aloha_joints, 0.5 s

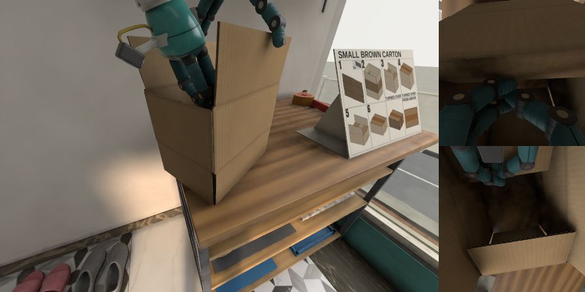R joints 102 33 -67 67 93 -98 14, 543 -39 263, 3 3 -100, 75 66 5, 126, tips 0 -102 125, 12 106 125, -12 103 128. L joints 139 32 -139 103 -38 18 90, 486 10 172, 24 -29 -93, 77 64 0, 0, tips 0 0 143, 12 -2 144, -12 -1 145. Torso joints 481. Base. Head -3 32. Camera 197 -5 258, 85 -4 -53, -5 -100 0
[2.419, 0.558, -2.420, 1.793, -0.661, 0.314, 1.578, 0.00, 0.000, 0.000, 0.143, 0.012, -0.002, 0.144, -0.012, -0.001, 0.145, 1.782, 0.583, -1.162, 1.178, 1.632, -1.702, 0.252, 1.00, 0.000, -0.102, 0.125, 0.012, 0.106, 0.125, -0.012, 0.103, 0.128, 0.481, 0.000, 0.000, 0.000, -0.052, 0.558]

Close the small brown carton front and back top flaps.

[2.426, 0.561, -2.422, 1.794, -0.662, 0.315, 1.578, 0.00, 0.000, -0.020, 0.129, 0.012, 0.012, 0.136, -0.012, 0.017, 0.135, 1.788, 0.561, -1.179, 1.142, 1.638, -1.735, 0.237, 1.00, 0.000, -0.102, 0.125, 0.012, 0.092, 0.134, -0.012, 0.102, 0.129, 0.480, 0.000, 0.000, 0.000, -0.052, 0.558]
